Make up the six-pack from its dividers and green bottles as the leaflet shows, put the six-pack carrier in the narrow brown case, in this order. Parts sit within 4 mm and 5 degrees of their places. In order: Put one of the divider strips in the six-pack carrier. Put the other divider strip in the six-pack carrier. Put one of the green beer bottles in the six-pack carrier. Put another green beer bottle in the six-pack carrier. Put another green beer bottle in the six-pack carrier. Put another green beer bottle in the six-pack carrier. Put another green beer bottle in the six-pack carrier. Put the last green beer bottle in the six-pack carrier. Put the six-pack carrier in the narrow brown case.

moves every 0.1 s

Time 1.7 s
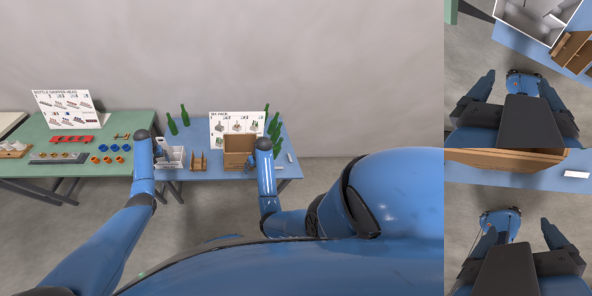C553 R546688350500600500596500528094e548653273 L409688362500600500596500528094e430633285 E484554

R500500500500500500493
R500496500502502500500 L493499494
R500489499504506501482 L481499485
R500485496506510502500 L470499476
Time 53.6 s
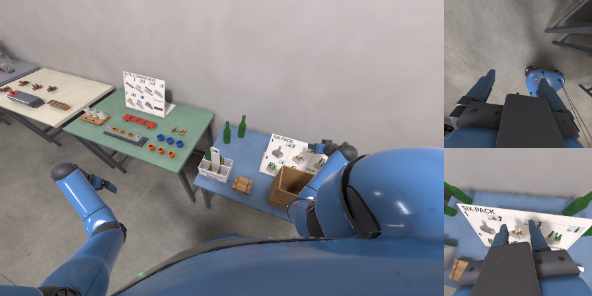C553 R633668379505571570600500494045e575647284 L352687316501600500596499528094e409640262 E484554

B496463495
B495456494
B494452494
B494450494
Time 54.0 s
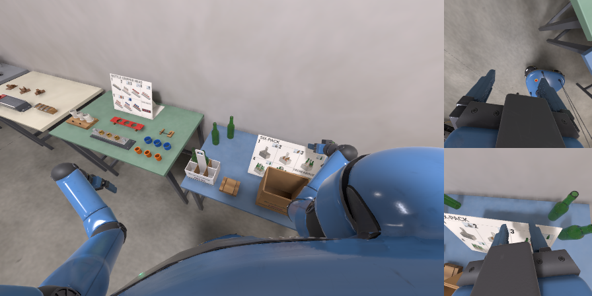C553 R632670378504571570600500494045e570647283 L350686316500600500596500528094e405640262 E484554

B494451494
B494454493
B495458494
B496464495
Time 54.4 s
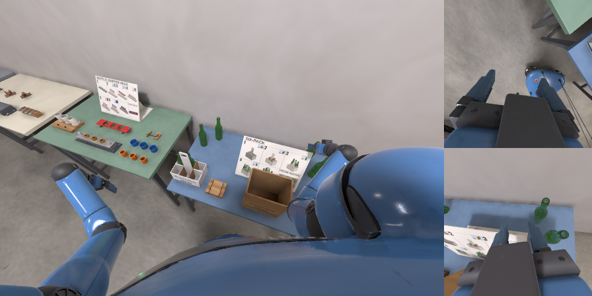C553 R632669378504571570600500494045e571647283 L350686316500600500596500528094e406640262 E484554

B497471496
B498481497
B499491499
hold
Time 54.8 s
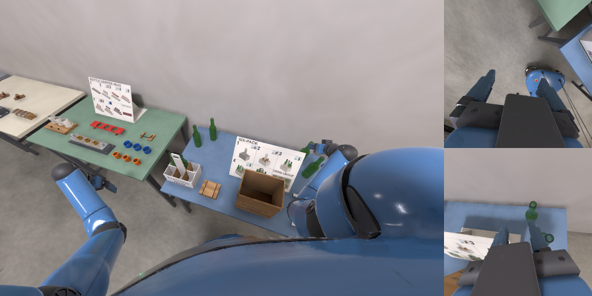C553 R631670378504571570600501494045e572647283 L350686316500600500596500528094e406640262 E484554

hold
hold
hold
hold
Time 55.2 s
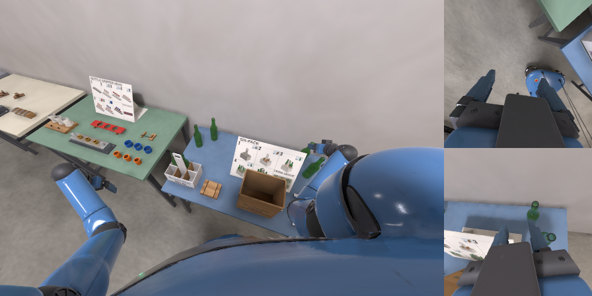C553 R633669379504571570600500494045e575647284 L351687316500600500596500528094e409640263 E484554

hold
hold
hold
hold
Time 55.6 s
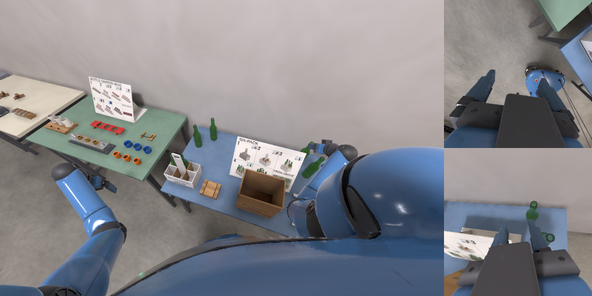C553 R632669378504571570600500494045e574647283 L350686316500600500596500528094e408640262 E484554

R511507495
R525518491
R535525489
R540528487
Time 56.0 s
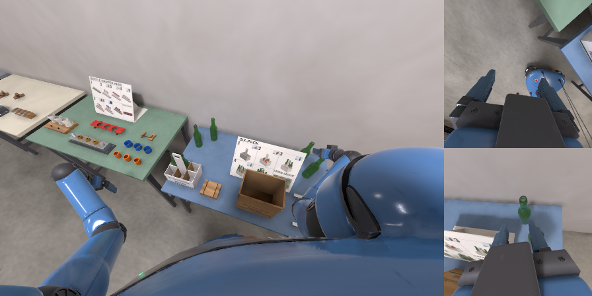C553 R644678375504571570600500494045e578645283 L351687316500600500596500528094e408640262 E484554

R535524488
R525518490
R512509494
hold
